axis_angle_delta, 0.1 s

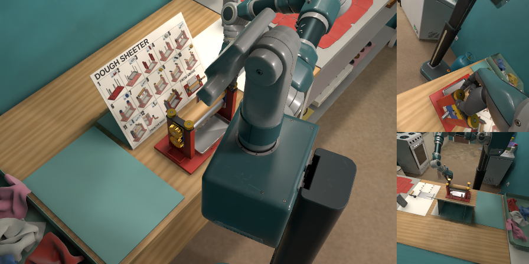R 258 -476 196, -1 0 -100, -24 97 0, 15, tips 14 25 124, 15 65 125, 6 44 69, -10 42 61, -22 41 55. Base. Camera -39 460 1220, 25 -55 -80, -91 -41 0

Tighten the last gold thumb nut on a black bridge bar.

position: -0.1 0.0 0.1; rotation: -0.78 -0.20 -0.60 0.1; gripper: 2.0; thumb: 0.0 -0.3 0.0; index: 0.2 0.4 0.0; middle: 0.0 0.0 0.0; ring: 0.0 0.0 0.0; little: 0.0 0.0 0.0
base: 0.0 0.0 0.0
